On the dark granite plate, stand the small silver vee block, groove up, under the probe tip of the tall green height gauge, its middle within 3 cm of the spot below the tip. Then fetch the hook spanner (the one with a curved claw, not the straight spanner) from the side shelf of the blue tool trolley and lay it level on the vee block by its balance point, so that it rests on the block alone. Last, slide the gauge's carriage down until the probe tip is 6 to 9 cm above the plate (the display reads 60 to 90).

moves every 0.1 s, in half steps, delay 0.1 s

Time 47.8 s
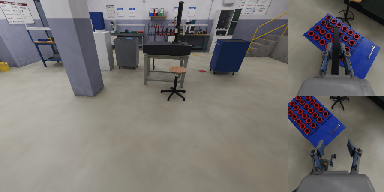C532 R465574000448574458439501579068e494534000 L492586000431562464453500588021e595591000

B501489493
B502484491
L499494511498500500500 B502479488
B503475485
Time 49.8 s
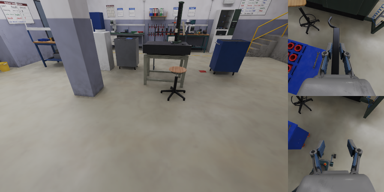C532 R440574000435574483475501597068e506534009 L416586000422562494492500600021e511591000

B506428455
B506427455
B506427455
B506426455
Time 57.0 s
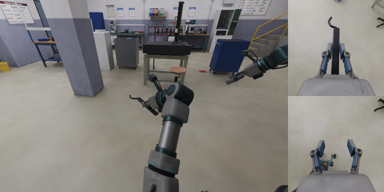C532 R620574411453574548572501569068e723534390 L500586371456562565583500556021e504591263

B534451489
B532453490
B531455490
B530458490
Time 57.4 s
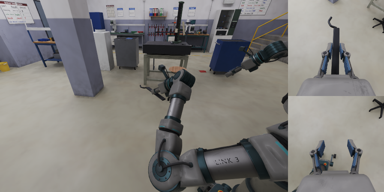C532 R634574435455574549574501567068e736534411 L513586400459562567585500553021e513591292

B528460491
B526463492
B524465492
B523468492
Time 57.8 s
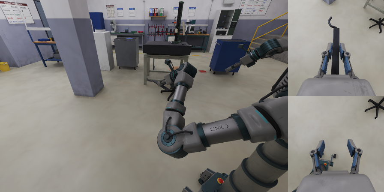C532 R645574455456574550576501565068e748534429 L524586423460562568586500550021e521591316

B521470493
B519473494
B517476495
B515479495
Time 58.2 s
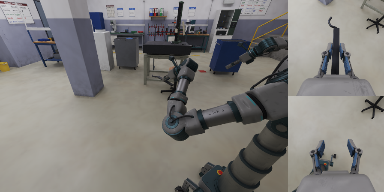C532 R655574469457574551577501563068e757534441 L532586439462562569587500549021e528591334

B512482496
B510485497
B509487497
B507491498
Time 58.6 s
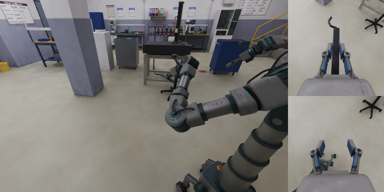C532 R660574477458574552578501562068e762533449 L538586449463562569588500548021e532591344

B504494498
B502497499
B501498500
B502497500
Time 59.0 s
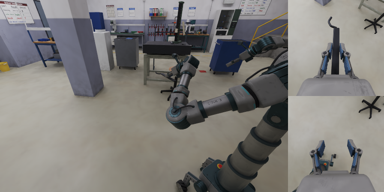C532 R662574480458574552578501562068e764533452 L539586452463562569588500547021e534591348

B505494500
B507490500
B509487500
B512484500
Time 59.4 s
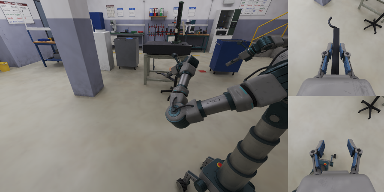C532 R662574482458574552578500562068e766534455 L539586454463562570588499547021e535591351

B515481499
B517478499
B518476500
B521473500
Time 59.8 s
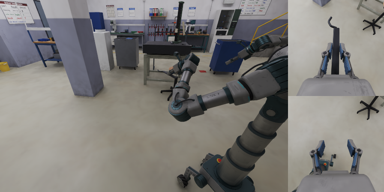C532 R668574493458574552579501562068e771534463 L545586466463562569588500547021e539591361

B523470499
B525467499
B527464499
B529461499
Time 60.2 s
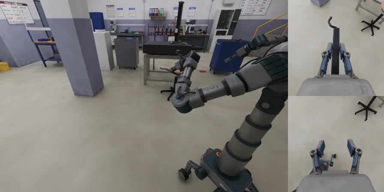C532 R675574509458574552579501562068e778534478 L552586482463562570588500547021e546591376

B530459499
B532457499
B534455499
B536453499
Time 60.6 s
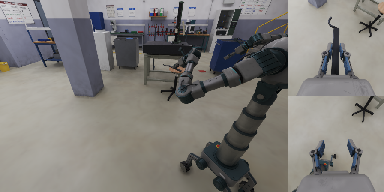C532 R686574530458574553579501561068e788534498 L563586503464562570589500546021e556591397

B537451499
B538449499
B539448499
B541447499
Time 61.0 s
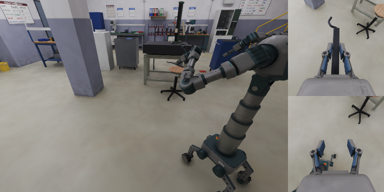C532 R698574555459574553579501561068e799534523 L575586528464562570589500546021e567591422

B542445499
B542444499
B542443499
B543442499
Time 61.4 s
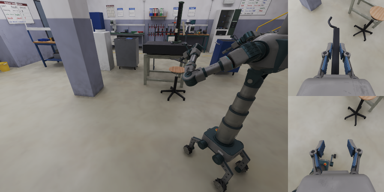C532 R711574583459574553579501561068e813534550 L588586557464562570589500546021e580591450

B544441499
B545441499
B545441499
B545441498
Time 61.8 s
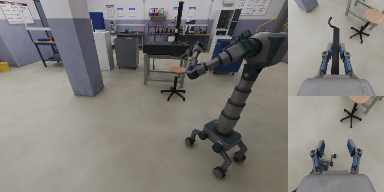C532 R726574612459574553579501561068e827534579 L603586587464562570589500546021e594591480

B544441498
L503494497 B544441499
B544441499
B544441499
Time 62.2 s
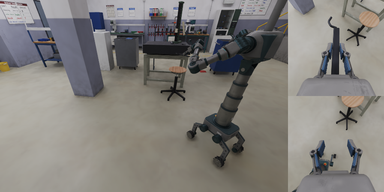C532 R741574642459574553580501560068e842534608 L618586617464562570589500545021e609591510

B543442499
B543443499
B542444499
B541445498
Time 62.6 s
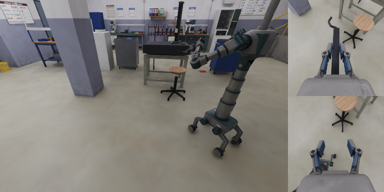C532 R754574668459574553580501560068e856534637 L631586643465562570589500545021e623591539

B540447498
B539449499
B538450499
B537451499
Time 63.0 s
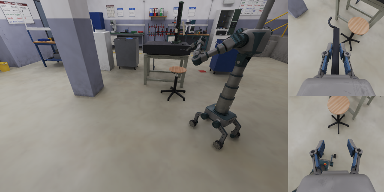C532 R770574697459574553580501560068e870534663 L646586673465562570589500545021e636591567

B535454499
B533456499
B532458499
B530460499
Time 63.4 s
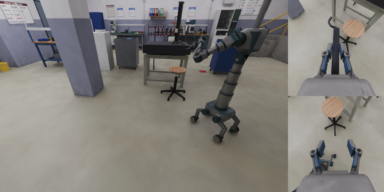C532 R781574720460574553580501559068e882534686 L658586697465562570590500544021e648591590

B528463499
B526465500
B524468500
B522471499
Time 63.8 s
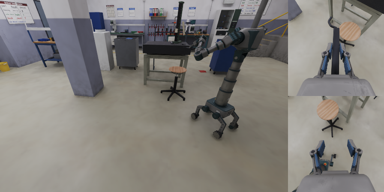C532 R791574739460574553580501559068e891534705 L667586715465562570590500544021e657591609

B520473499
B518476500
B516479500
B513482499
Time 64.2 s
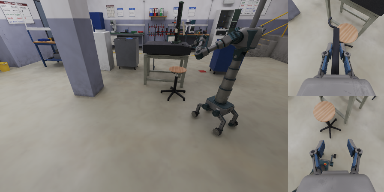C532 R797574751460574553581501559068e898534718 L674586728465562571590500544021e664591623

B511485499
B509489500
B506492500
B504495500
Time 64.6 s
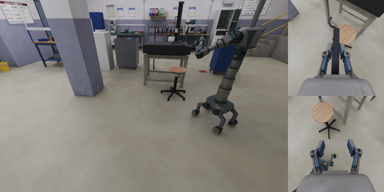C532 R801574758460574554581501559068e902533726 L677586735465562571590500544021e667591631

hold
hold
hold
B501499500
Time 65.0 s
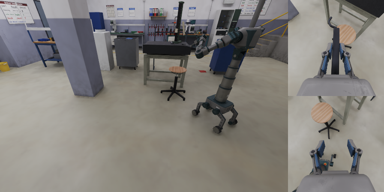C532 R801574759460574554581501559068e902533728 L677586736465562571590500544021e668591632

B502497501
B504494501
B508491502
B511488503
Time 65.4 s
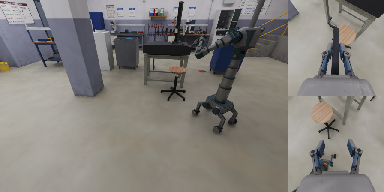C532 R801574760460574554581501559068e903534729 L677586737466562571590500544021e669591634

B513485503
B515482504
B518479505
B521476506
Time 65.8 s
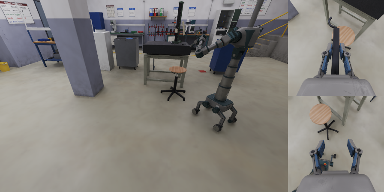C532 R803574769459574553580501560068e906534738 L680586744465562570589500545021e672591641

B524474506
B526471506
B528468507
B530465508
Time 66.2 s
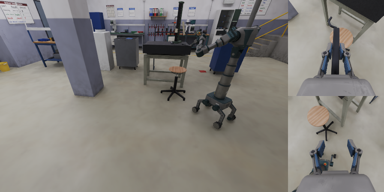C532 R807574785458574552579501562068e910534754 L684586758463562570588500547021e678591653

B532463509
B534461509
B536459509
B538457510
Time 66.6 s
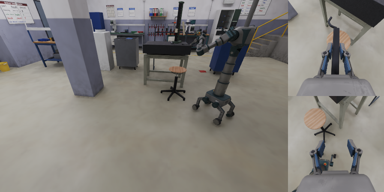C532 R812574806457574551577501564068e915534777 L690586775461562569587500549021e686591670

B540455510
B541453511
B543451511
B544450511
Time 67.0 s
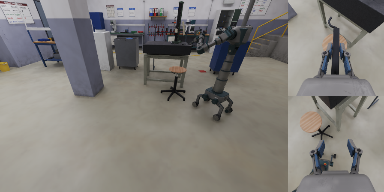C532 R816574831455574550575501566068e920534806 L695586797459562567585500552021e695591691

B545449512
B546448512
B547446512
B548445513
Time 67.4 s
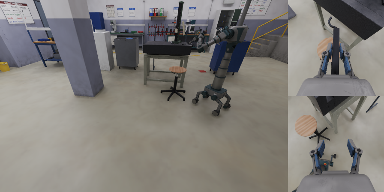C532 R821574860453574548572501569068e925534838 L701586821457562566583500555021e704591715

B549445513
B549445512
B549445512
B549444513
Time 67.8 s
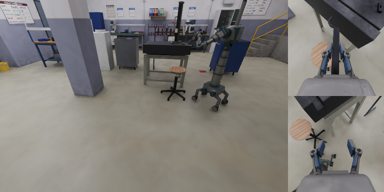C532 R824574892452574546570501572068e930534873 L706586848454562564581500558021e714591742

B549444513
B549445513
B549445513
B548446512
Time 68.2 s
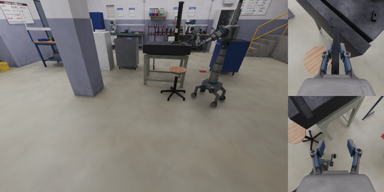C532 R826574924450574544567501575068e932534909 L710586875452562562579500562021e722591769

B547446512
B546447512
B546448512
B545450511
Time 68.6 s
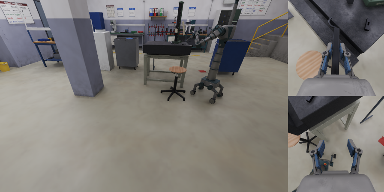C532 R828574954448574542564501577068e934534944 L713586901449562560576500564021e729591796

B543451511
B541453511
B540455511
B538456510
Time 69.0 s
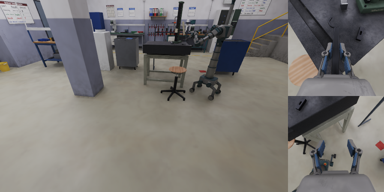C532 R828574982447574540561501579068e934534976 L715586926447562558574500567021e734591821

B536458509
B535460509
B533463509
B531465508
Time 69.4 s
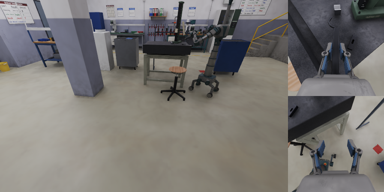C532 R827574999445574539559501581068e933534999 L716586946446562557572500569021e738591842

B528468507
B526470507
B524473506
B522475505
